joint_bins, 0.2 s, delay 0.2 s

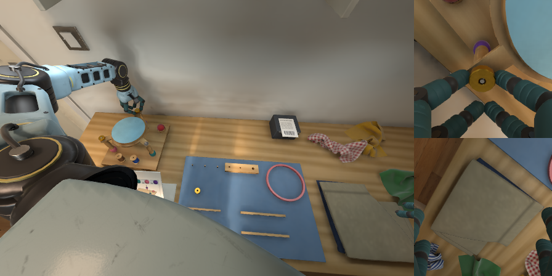R joints 86 94 -89 113 89 -87 -41, 378 -440 282, 0 0 -100, 50 87 0, 112, tips 19 -66 131, 19 66 131, -19 66 131, -19 -66 131. L joints 74 77 -102 64 95 -62 -29, 418 608 141, 1 7 -100, -96 28 1, 22, tips 19 18 131, 19 -20 132, -19 -6 131, -19 9 131. Torso joints 810. Base. Head 29 57. Camera 113 33 716, 47 26 -84, 48 -88 0

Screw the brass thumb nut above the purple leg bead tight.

128 128 128 128 128 128 128 255 128 128 128 128 128 128 128 128 128 128 128 128 124 130 133 130 130 131 69 14 128 124 126 128 137 126 128 135 125 128 124 126 128 128 128 128 128 128
